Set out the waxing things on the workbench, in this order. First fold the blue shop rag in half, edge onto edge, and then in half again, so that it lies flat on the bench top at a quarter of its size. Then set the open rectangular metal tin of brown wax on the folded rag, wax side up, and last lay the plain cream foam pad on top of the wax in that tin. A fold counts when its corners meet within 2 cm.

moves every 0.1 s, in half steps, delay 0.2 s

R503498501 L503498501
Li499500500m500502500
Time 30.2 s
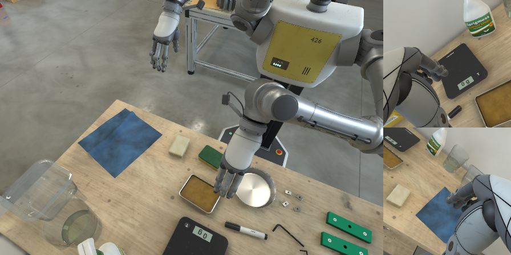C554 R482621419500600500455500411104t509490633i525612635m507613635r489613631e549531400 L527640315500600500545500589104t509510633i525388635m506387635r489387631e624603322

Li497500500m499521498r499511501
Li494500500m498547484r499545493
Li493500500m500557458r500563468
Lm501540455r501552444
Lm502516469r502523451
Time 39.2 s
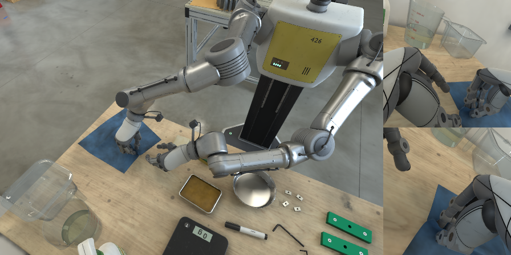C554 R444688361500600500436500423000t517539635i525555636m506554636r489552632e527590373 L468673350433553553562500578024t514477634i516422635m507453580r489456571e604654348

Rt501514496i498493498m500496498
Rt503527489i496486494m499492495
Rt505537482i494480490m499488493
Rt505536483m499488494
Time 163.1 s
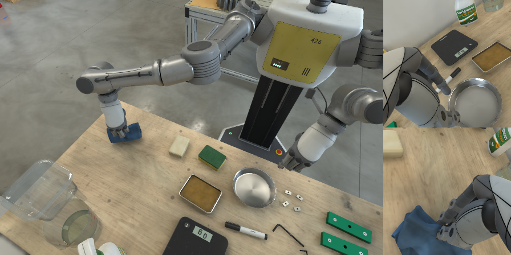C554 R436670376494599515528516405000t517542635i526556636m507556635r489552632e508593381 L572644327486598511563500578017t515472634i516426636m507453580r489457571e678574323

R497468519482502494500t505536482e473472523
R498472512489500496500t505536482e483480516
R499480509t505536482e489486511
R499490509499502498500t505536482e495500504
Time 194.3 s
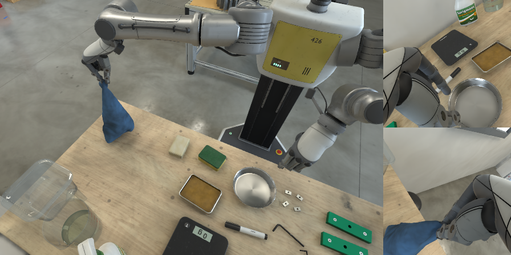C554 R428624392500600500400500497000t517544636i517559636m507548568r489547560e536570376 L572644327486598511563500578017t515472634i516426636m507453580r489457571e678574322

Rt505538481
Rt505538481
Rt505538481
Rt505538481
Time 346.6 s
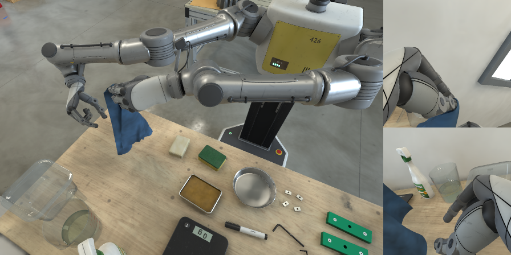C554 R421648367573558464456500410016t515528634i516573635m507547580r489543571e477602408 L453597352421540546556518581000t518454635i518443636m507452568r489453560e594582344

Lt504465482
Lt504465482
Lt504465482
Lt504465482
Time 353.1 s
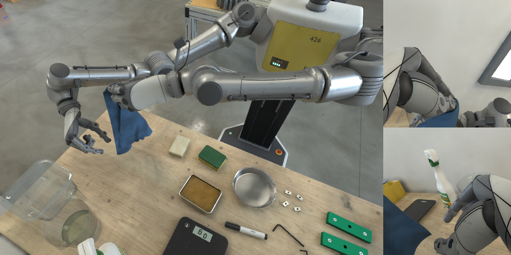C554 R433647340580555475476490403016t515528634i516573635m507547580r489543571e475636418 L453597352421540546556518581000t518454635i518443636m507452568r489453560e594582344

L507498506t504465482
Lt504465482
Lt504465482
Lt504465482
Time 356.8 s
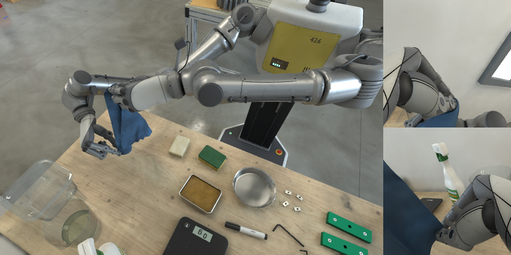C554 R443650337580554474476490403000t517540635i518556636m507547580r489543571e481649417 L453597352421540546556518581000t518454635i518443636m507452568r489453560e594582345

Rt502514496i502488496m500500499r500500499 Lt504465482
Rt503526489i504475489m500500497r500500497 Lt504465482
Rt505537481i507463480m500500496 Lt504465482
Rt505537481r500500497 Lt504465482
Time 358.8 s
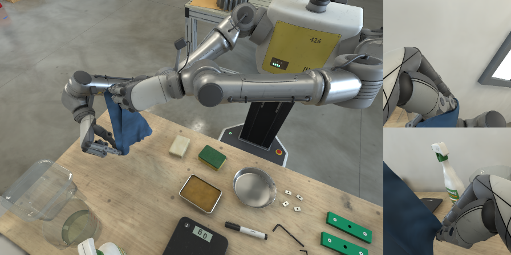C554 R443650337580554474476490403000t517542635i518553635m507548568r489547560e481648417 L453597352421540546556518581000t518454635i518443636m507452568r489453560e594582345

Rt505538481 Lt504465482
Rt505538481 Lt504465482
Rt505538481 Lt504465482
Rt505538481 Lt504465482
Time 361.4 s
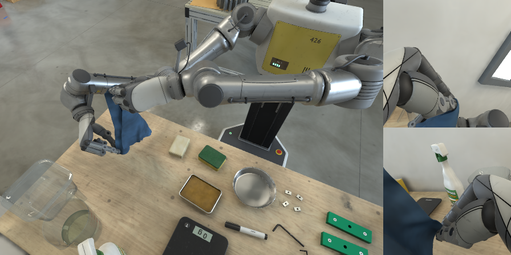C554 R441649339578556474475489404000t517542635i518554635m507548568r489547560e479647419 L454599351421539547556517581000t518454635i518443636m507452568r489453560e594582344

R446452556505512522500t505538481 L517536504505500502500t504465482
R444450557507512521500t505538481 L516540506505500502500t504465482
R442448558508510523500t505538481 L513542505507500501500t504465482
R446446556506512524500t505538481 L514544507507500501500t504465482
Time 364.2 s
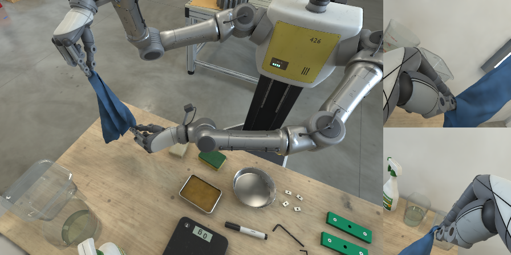C554 R433595366508596472451479416000t517542635i518553635m507548568r489547560e462624447 L455646356419521554556505583000t518454635i518442636m507452568r489453560e596628342

Rt505538481 Lt504465482
Rt505538481 Lt504465482
Rt505538481 Lt504465482
Rt505538481 Lt504465482
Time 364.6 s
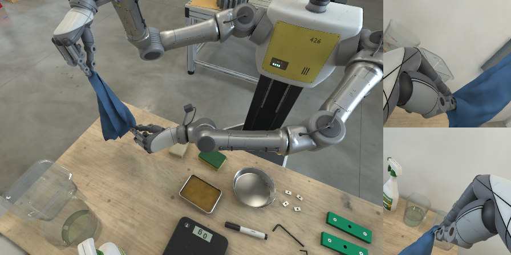C554 R433594366508596472451479416000t517542635i518553635m507548568r489547560e462624447 L455646356419521554556505583000t518454635i518442636m507452568r489453560e596628342

Rt505538481 Lt504465482
Rt505538481 Lt504465482
Rt505538481 Lt504465482
Rt505538481 Lt504465482
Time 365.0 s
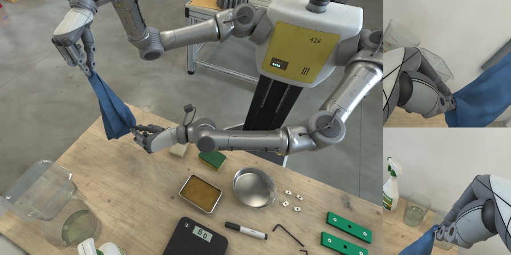C554 R433594366508596472451479416000t517542635i518553635m507548568r489547560e462624447 L455646355419521554556505583000t518454635i518442636m507452568r489453560e596628342

Rt505538481 Lt504465482
Rt505538481 Lt504465482
Rt505538481 Lt504465482
Rt505538481 Lt504465482
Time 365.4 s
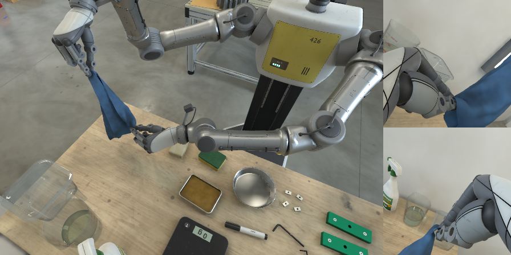C554 R433594366508596472451479416000t517542635i518553635m507548568r489547560e462624447 L455646356419521554556505583000t518454635i518442636m507452568r489453560e596628342

Rt505538481 Lt504465482
Rt505538481 Lt504465482
Rt505538481 Lt504465482
Rt505538481 Lt504465482
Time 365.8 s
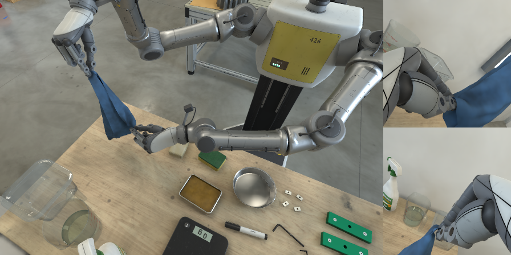C554 R433594366508596472451479416000t517542635i518553635m507548568r489547560e462624447 L455646355419521554556505583000t518454635i518442636m507452568r489453560e596628342

Rt505538481 Lt504465482
Rt505538481 Lt504465482
Rt505538481 Lt504465482
Rt505538481 Lt504465482
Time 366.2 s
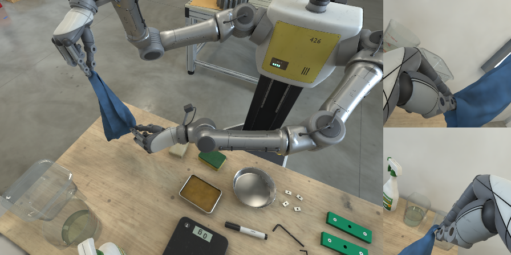C554 R433594366508596472451479416000t517542635i518553635m507548568r489547560e462624447 L455646356419521554556505583000t518454635i518442636m507452568r489453560e596628342

Rt505538481 Lt504465482
Rt505538481 Lt504465482
Rt505538481 Lt504465482
Rt505538481 Lt504465482
Rt505538481 Lt504465482
Rt505538481 Lt504469484i507532483m500500501r500501501
Rt505538481 Lt501485493i503517492m500501505r500502504
Rt505538481 Lt499505498i500498498m500501509r500501506
Rt505538481 Lt498512500i499491500m499499508r500503508
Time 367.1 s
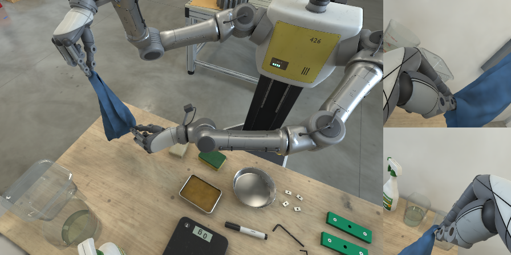C554 R433594366508596472451479416000t517542635i518553635m507548568r489547560e462624447 L455646356419521554556505583000t518454635i518442636m507451568r489453560e596628342

Rt505538481 Lt498513500i499491499m500500503r500502507
Rt505538481 Lm500500502
Rt505538481 Lt500502500i500498500m500500502r500500502
Rt505538481
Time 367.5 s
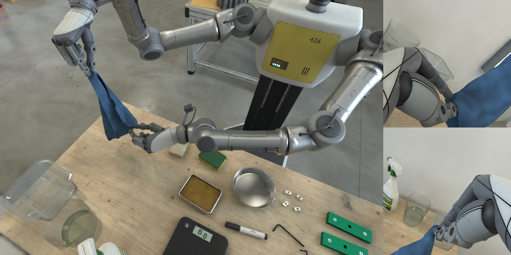C554 R433594366508596472451479416000t517542635i518553635m507548568r489547560e462624447 L455646356419521554556505583006t516465634i517434635m507452577r489457570e596628342

Rt505538481 L509500501t499504500i499495500m500500502
Rt505538481 L517502493m500501501
Rt505538481 L526508484m500501501
Rt505538481 L534512479
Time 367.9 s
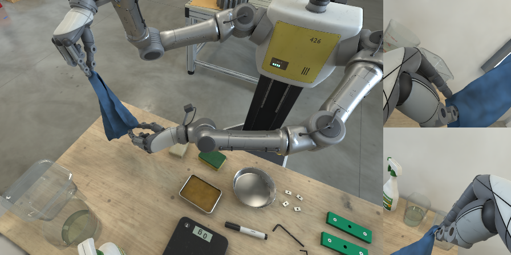C554 R433594366508596472451479416000t517542635i518553635m507548568r489547560e462624447 L455646355419521554556505583009t516467634i517432635m507452579r489457571e596628342

Rt505538481 L536512478
Rt505538481 L534510479
Rt505538481 L529508486
Rt505538481 L520504491
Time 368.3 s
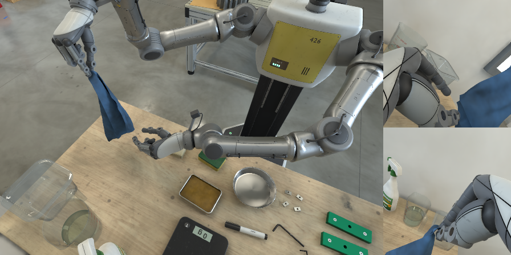C554 R433594366508596472451479416000t517542635i518553635m507548568r489547560e462624447 L462649350418521554556505583014t515471634i516428635m507453580r489457571e604631337

Rt505538481 L513502494
Rt505538481
Rt505538481
Rt505538481
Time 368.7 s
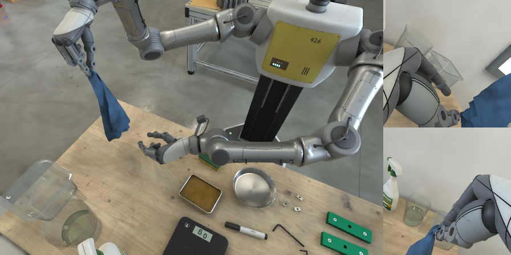C554 R433594366508596472451479416000t517542635i518553635m507548568r489547560e462624447 L465650348419521554556505583014t515471634i516428635m507453580r489457571e606632335

Rt505538481
Rt505538481
Rt505538481
Rt505538481 L505498502
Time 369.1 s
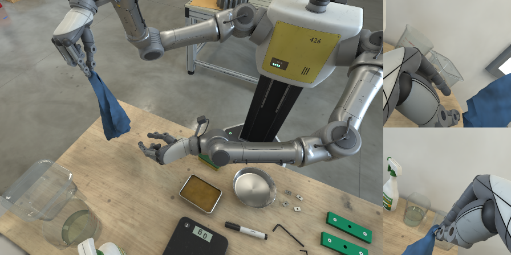C554 R433594366508596472451479416000t517542635i518554635m507548568r489547560e462624447 L465650348419521554556505583014t515471634i516428635m507453580r489457571e606631335

Rt505538481
Rt505538481
Rt505538481
Rt505538481
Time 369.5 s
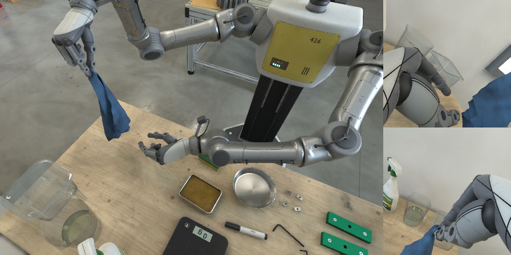C554 R433594366508596472451479416000t517542635i518554635m507548568r489547560e462624447 L465650348419521554556505583014t515471634i516428635m507453580r489457571e606631335

Rt505538481
Rt505538481
Rt505538481
Rt505538481
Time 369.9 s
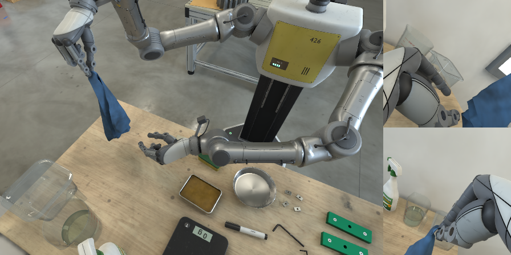C554 R433594366508596472451479416000t517542635i518553635m507548568r489547560e462624447 L465650348419521554556505583014t515471634i516428635m507453580r489457571e606631335

Rt505538481
Rt505538481
Rt505538481
Rt505538481
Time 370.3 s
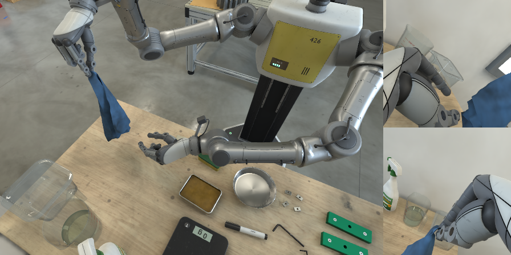C554 R433594366508596472451479416000t517542635i518554635m507548568r489547560e462624447 L465650348419521554556505583014t515471634i516428635m507453580r489457571e606631335

Rt505538481
Rt505538481
Rt505538481
Rt505538481
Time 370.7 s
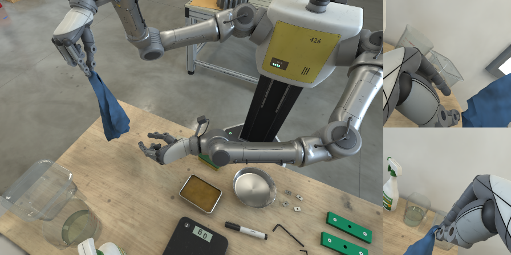C554 R433594366508596472451479416000t517542635i518554635m507548568r489547560e462624447 L465650348419521554556505583014t515471634i516428635m507453580r489457571e606631335

Rt505538481
Rt505538481
Rt505538481
Rt505538481
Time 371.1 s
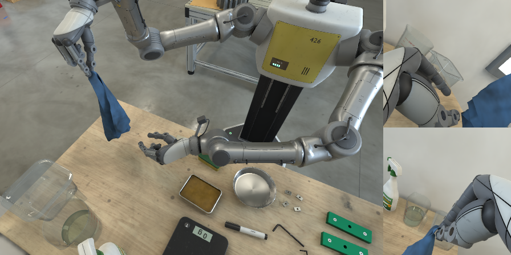C554 R433594366508596472451479416000t517542635i518554635m507548568r489547560e462624447 L465650348419521554556505583014t515471634i516428635m507453580r489457571e606631335

Rt505538481
Rt505538481
Rt505538481
Rt505538481
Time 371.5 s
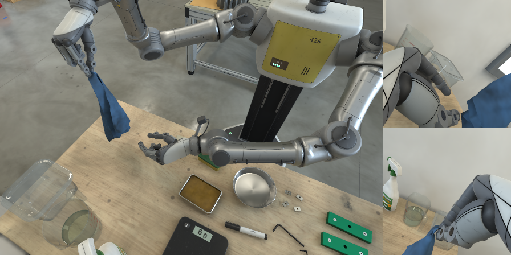C554 R433595366508596472451479416000t517542635i518554635m507548568r489547560e462624447 L465650348419521554556505583014t515471634i516428635m507453580r489457571e606631335

Rt505538481
Rt505538481
Rt505538481
Rt505538481
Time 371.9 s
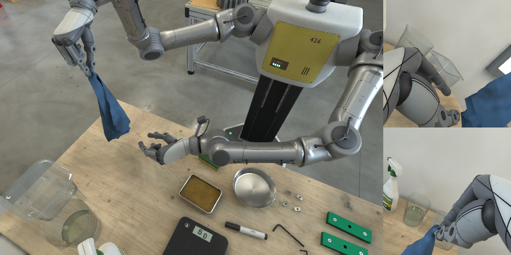C554 R433594366508596472451479416000t517542635i518554635m507548568r489547560e462624447 L465650348419521554556505583014t515471634i516428635m507453580r489457571e606631335

Rt505538481
Rt505538481
Rt505538481
Rt505538481
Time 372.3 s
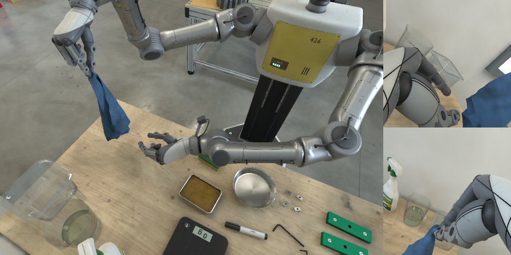C554 R433594366508596472451479416000t517542635i518553635m507548568r489547560e462624447 L465650348419521554556505583014t515471634i516428635m507453580r489457571e606631335

Rt505538481
Rt505538481
Rt505538481
Rt505538481
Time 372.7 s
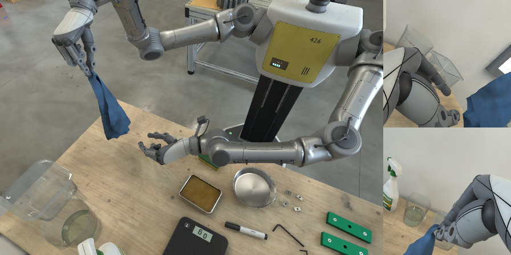C554 R433594366508596472451479416000t517542635i518554635m507548568r489547560e462624447 L465650348419521554556505583014t515471634i516428635m507453580r489457571e606631335

Rt505538481
Rt505538481
Rt505538481
Rt505538481
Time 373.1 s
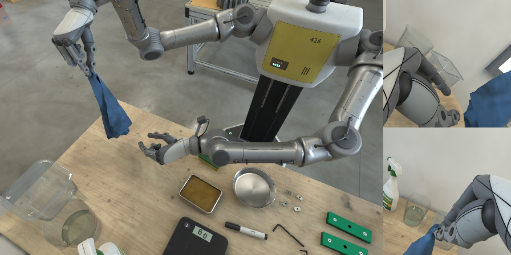C554 R433595366508596472451479416000t517542635i518554635m507548568r489547560e462624447 L465650348419521554556505583014t515471634i516428635m507453580r489457571e606631335

Rt505538481
Rt505538481
Rt505538481
Rt505538481
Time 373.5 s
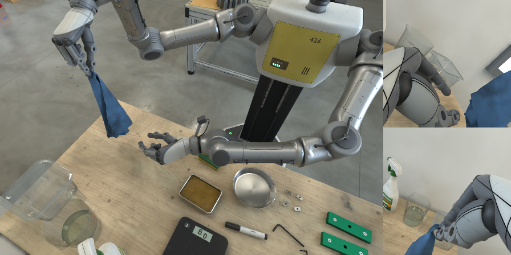C554 R433594366508596472451479416000t517542635i518554635m507548568r489547560e462624447 L465650348419521554556505583014t515471634i516428635m507453580r489457571e606631335

Rt505538481
Rt505538481
Rt505538481
Rt505538481
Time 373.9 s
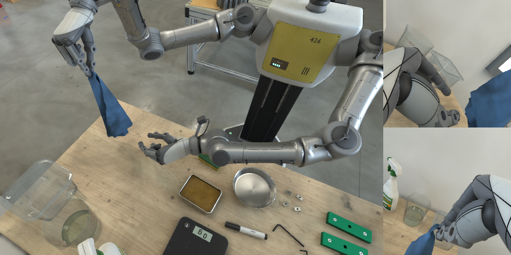C554 R433594366508596472451479416000t517542635i518554635m507548568r489547560e462624447 L465650348419521554556505583014t515471634i516428635m507453580r489457571e606631335

Rt505538481
Rt505538481
Rt505538481
Rt505538481
Rt505538481
Rt505538481
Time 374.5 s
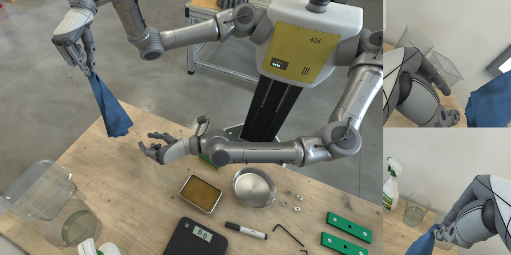C554 R433594366508596472451479416000t517542635i518554635m507548568r489547560e462624447 L465650348419521554556505583014t515471634i516428635m507453580r489457571e606631335

Rt505538481
Rt505538481
Rt505538481
Rt505538481
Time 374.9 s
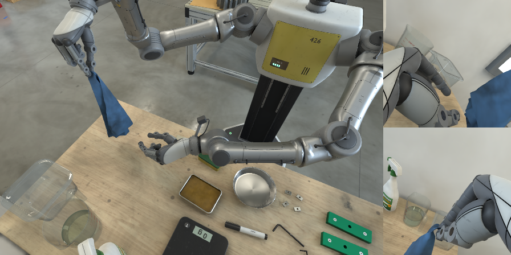C554 R433594366508596472451479416000t517542635i518554635m507548568r489547560e462624447 L465650348419521554556505583014t515471634i516428635m507453580r489457571e606631335

Rt505538481
Rt505538481
Rt505538481
Rt505538481
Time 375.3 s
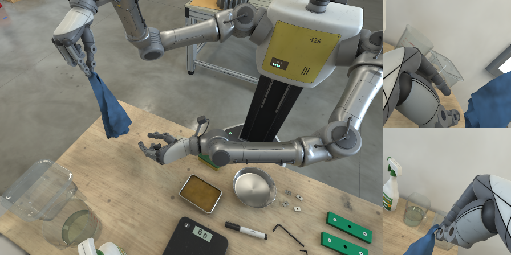C554 R433594366508596472451479416000t517542635i518554635m507548568r489547560e462624447 L465650348419521554556505583014t515471634i516428635m507453580r489457571e606631335

Rt505538481
Rt505538481
Rt505538481
Rt505538481
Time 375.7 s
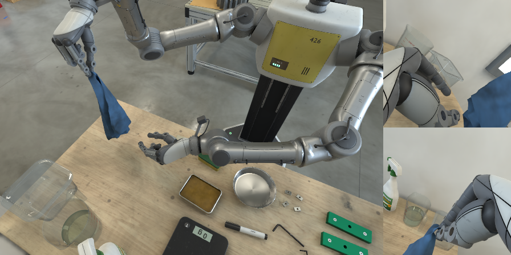C554 R433594366508596472451479416000t517542635i518554635m507548568r489547560e462624447 L465650348419521554556505583014t515471634i516428635m507453580r489457571e606631335

Rt505538481
Rt505538481
Rt505538481
Rt505538481
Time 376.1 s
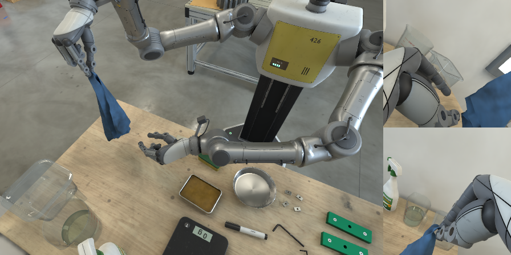C554 R433594366508596472451479416000t517542635i518554635m507548568r489547560e462624447 L465650348419521554556505583014t515471634i516428635m507453580r489457571e606631335

Rt505538481
Rt505538481
Rt505538481
Rt505538481
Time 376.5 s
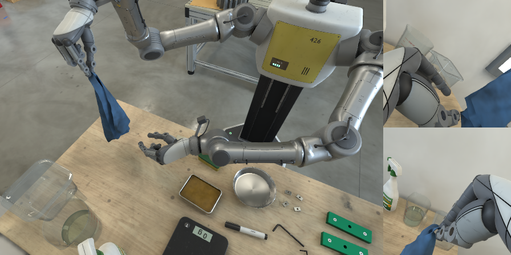C554 R433594366508596472451479416000t517542635i518554635m507548568r489547560e462624447 L465650348419521554556505583014t515471634i516428635m507453580r489457571e606631335

Rt505538481
Rt505538481
Rt505538481
Rt505538481
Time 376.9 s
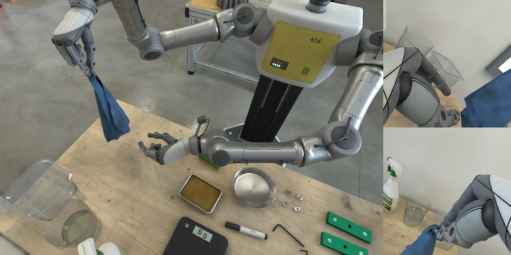C554 R433594366508596472451479416000t517542635i518554635m507548568r489547560e462624447 L465650348419521554556505583014t515471634i516428635m507453580r489457571e606631335

Rt505538481
Rt505538481
Rt505538481
Rt505538481
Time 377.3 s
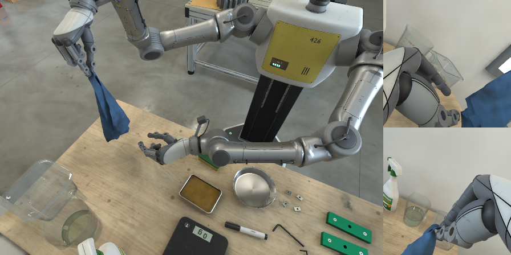C554 R433594366508596472451479416000t517542635i518554635m507548568r489547560e462624447 L465650348419521554556505583014t515471634i516428635m507453580r489457571e606631335

Rt505538481
Rt505538481
Rt505538481
Rt505538481
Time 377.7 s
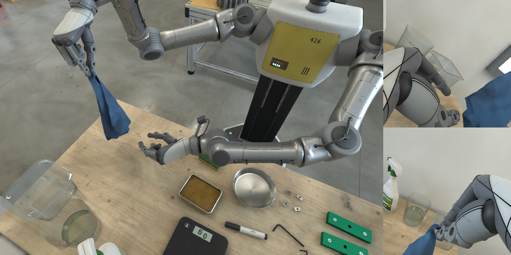C554 R433594366508596472451479416000t517542635i518554635m507548568r489547560e462624447 L465650348419521554556505583014t515471634i516428635m507453580r489457571e606631335

Rt505538481
Rt505538481
Rt505538481
Rt505538481
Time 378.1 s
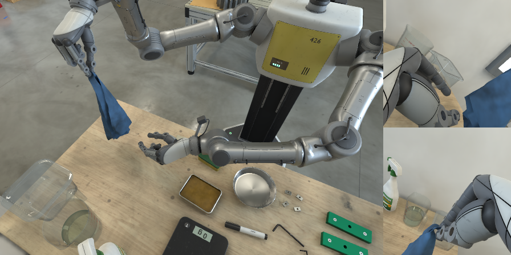C554 R433594366508596472451479416000t517542635i518554635m507548568r489547560e462624447 L465650348419521554556505583014t515471634i516428635m507453580r489457571e606631335

Rt505538481
Rt505538481
Rt505538481
Rt505538481
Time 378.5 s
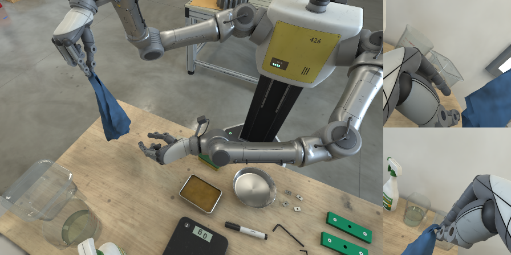C554 R433594366508596472451479416000t517542635i518554635m507548568r489547560e462624447 L465650348419521554556505583014t515471634i516428635m507453580r489457571e606631335

Rt505538481
Rt505538481
Rt505538481
Rt505538481
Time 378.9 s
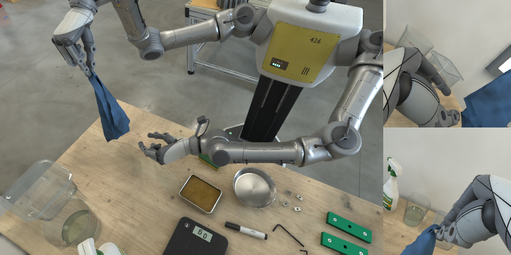C554 R433594366508596472451479416000t517542635i518554635m507548568r489547560e462624447 L465650348419521554556505583014t515471634i516428635m507453580r489457571e606631335

Rt505538481
Rt505538481
R504496500501498502500t505538481
R504496500501494506500t505538481
R506496499499488513500t505538481
R506496499500484520500t505538481
R506496498501480522500t505538481
R507496497501478523500t505538481
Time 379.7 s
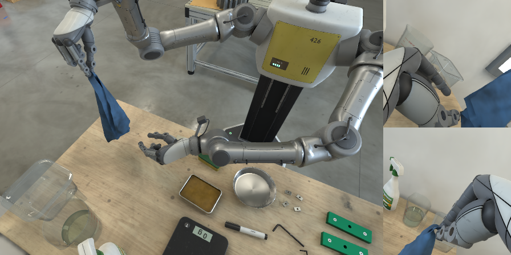C554 R433594366503596472457476413000t517542635i518554635m507548568r489547560e462624447 L465650348419521554556505583014t515471634i516428635m507453580r489457571e606631335

R507496497500476526500t505538481
R506496499500476526500t505538481
R506496499500476526500t505538481
R506496499500476526500t505538481
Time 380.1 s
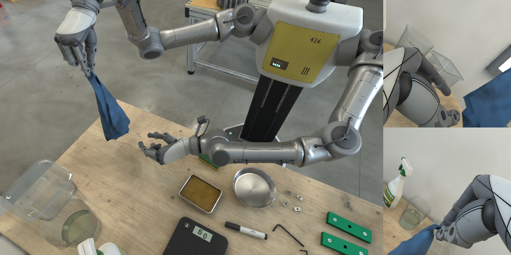C554 R433594365490596472477471407000t517542635i518554635m507548568r489547560e461624449 L465650348419521554556505583014t515471634i516428635m507453580r489457571e606631335

R507496497498476527500t505538481
R507496497500476526500t505538481
R506496499500474526500t505538481
R506496499500474526500t505538481
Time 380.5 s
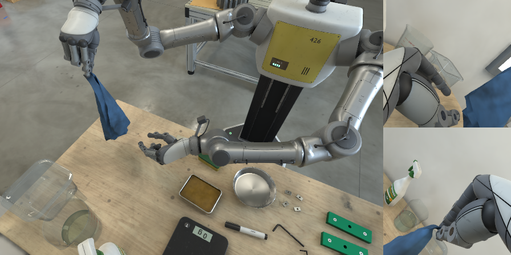C554 R433594364477592469500468405000t517542635i518554635m507548568r489547560e461625451 L465650348419521554556505583014t515471634i516428635m507453580r489457571e606631335

R506498499500476526500t505538481
R506496499500476526500t505538481
R506496499500476526500t505538481
R504496498500476526500t505538481
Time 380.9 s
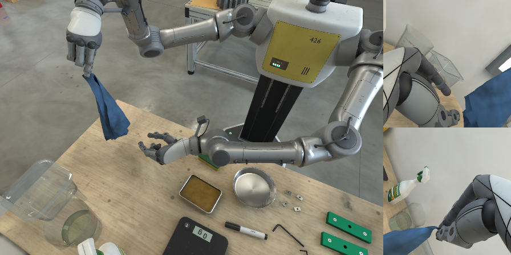C554 R433593363467588465520470407000t517542635i518554635m507548568r489547560e461625452 L465650348419521554556505583014t515471634i516428635m507453580r489457571e606631335

R504498498500476526500t505538481
R504498500500476526500t505538481
R506498499500476526500t505538481
R506498499500476526500t505538481
